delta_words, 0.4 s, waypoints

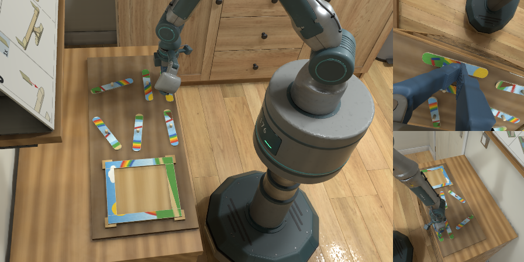R 10 1113 1074, 0 100 0, 21 0 -98, 0. Camera 1143, 8 78 62, 99 -10 0

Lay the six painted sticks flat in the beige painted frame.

R up 5 away 1 tipaway 0
